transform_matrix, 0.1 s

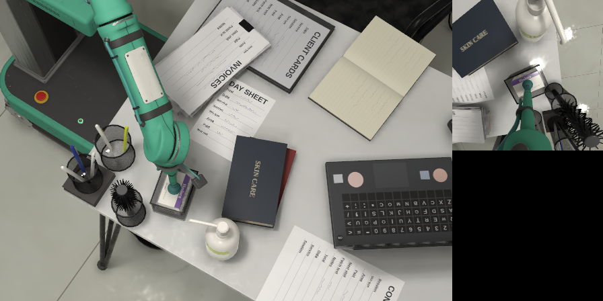R 604 -342 66, 0 0 -100, 0 -100 0, 0. Camera 968 -731 1686, -18 31 -93, 85 53 2
matrix: 1.000 -0.001 0.000 0.604 -0.001 -1.000 0.000 -0.342 0.000 0.000 -1.000 0.066; gripper: 0.000

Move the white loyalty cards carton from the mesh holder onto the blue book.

matrix: 1.000 -0.001 0.000 0.605 -0.001 -1.000 0.000 -0.342 0.000 0.000 -1.000 0.070
